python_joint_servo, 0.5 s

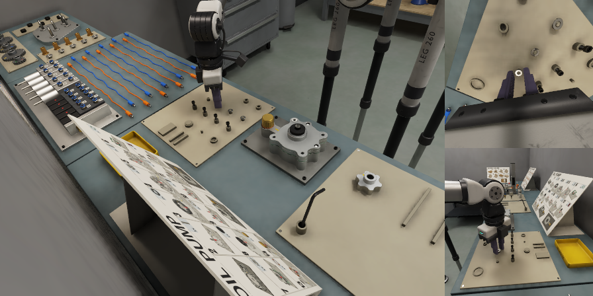R joints 78 95 -96 122 -89 82 -106, 631 -119 20, 0 0 -100, 50 87 0, 21. Torso joints 572. Base. Camera 923 521 527, -28 -65 -71, -85 51 -13
arm.servo_j([1.354, 1.655, -1.682, 2.130, -1.552, 1.431, -1.852])
arm.gripper.move(0.021)
torso.move(0.572)
base.move(0.000, 0.000, 0.000)

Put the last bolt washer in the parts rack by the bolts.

arm.servo_j([1.346, 1.688, -1.630, 2.166, -1.502, 1.456, -1.809])
